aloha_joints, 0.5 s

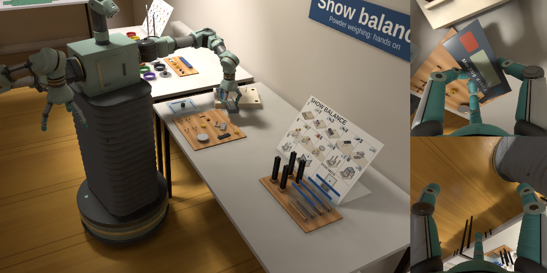R joints 125 67 -94 123 -112 135 100, 339 -328 305, 0 0 -100, 0 100 0, 142, tips 0 -82 147, 71 41 147, -71 41 147. L joints 95 90 -102 111 -124 100 55, 346 510 83, 1 1 -100, 44 90 1, 46, tips 0 46 146, 12 -21 141, -12 -21 141. Torso joints 279. Base. Camera 1520 -662 1029, -62 54 -58, 64 77 2
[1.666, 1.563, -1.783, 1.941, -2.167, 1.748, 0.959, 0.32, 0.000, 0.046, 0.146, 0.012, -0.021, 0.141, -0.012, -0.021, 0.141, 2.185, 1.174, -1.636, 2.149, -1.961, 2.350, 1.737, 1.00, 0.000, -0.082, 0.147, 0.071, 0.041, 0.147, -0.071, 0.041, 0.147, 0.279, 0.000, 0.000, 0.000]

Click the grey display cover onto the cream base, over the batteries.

[1.663, 1.966, -1.693, 2.038, -2.230, 1.868, 0.434, 0.22, 0.000, 0.006, 0.132, -0.003, 0.002, 0.129, 0.003, 0.002, 0.129, 2.184, 1.172, -1.638, 2.146, -1.962, 2.350, 1.734, 1.00, 0.000, -0.082, 0.147, 0.071, 0.041, 0.147, -0.071, 0.041, 0.147, 0.279, 0.000, 0.000, 0.000]
